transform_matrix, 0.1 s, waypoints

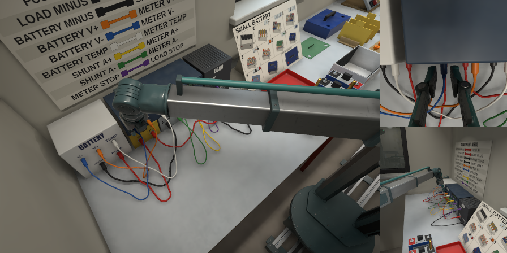R 668 -707 136, 1 -35 -94, -100 -1 -1, 23. Base. Camera 753 -233 700, -33 -51 -80, -79 61 -6
matrix: 0.010 -1.000 0.010 0.668 -0.938 -0.013 -0.346 -0.707 0.346 -0.005 -0.938 0.136; gripper: 0.023
base: 0.000 0.000 0.000

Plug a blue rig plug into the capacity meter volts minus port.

matrix: 0.009 -1.000 0.007 0.671 -0.937 -0.011 -0.350 -0.671 0.350 -0.003 -0.937 0.176; gripper: 0.061
base: 0.001 0.000 0.000
